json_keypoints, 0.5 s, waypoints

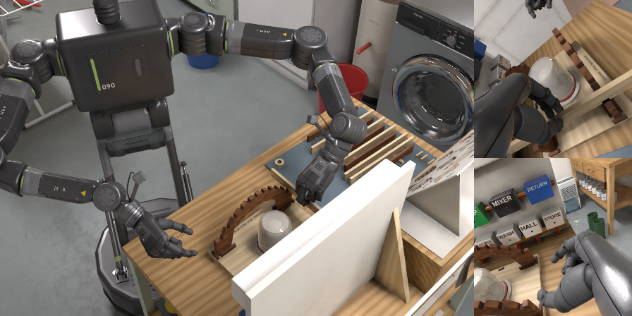R 556 77 1009, 4 82 -57, 100 -5 0, 30, tips 15 16 124, 15 78 126, 7 44 74, -10 40 66, -21 39 60. L 487 408 981, 1 -4 -100, -44 90 -4, 3, tips 16 -37 123, 24 -55 126, 6 -56 123, -10 -43 56, -22 -42 51. Base. Camera 1331 5 2107, -67 17 -72, 27 96 -2
{"right": {"points": [551.0, -21.1, 1077.3, 531.0, 78.4, 1008.6, 581.2, 75.7, 1008.5], "thumb": [15.3, 15.7, 124.4], "index": [15.3, 78.2, 125.7], "middle": [6.6, 43.9, 74.4], "ring": [-9.9, 39.9, 65.9], "little": [-21.2, 38.7, 59.8]}, "left": {"points": [484.8, 412.4, 1100.4, 481.4, 418.4, 980.1, 491.6, 397.6, 981.0], "thumb": [15.7, -37.0, 123.4], "index": [24.2, -54.6, 125.5], "middle": [6.4, -55.7, 122.9], "ring": [-9.9, -42.7, 56.0], "little": [-21.8, -41.6, 51.1]}, "base": [0.0, 0.0, 0.000]}

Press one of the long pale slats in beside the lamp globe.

{"right": {"points": [550.1, -21.2, 1077.7, 530.1, 78.4, 1009.0, 580.4, 75.7, 1008.9], "thumb": [15.2, 15.8, 124.4], "index": [15.3, 78.9, 125.6], "middle": [6.6, 43.9, 73.7], "ring": [-9.9, 39.9, 65.8], "little": [-20.9, 38.6, 59.9]}, "left": {"points": [482.3, 413.7, 1098.3, 482.0, 417.0, 977.9, 491.0, 399.1, 979.1], "thumb": [18.2, -51.0, 118.3], "index": [22.0, -45.6, 122.1], "middle": [6.2, -50.5, 120.4], "ring": [-10.1, -42.5, 55.7], "little": [-21.4, -41.6, 51.0]}, "base": [0.2, -0.3, 0.000]}
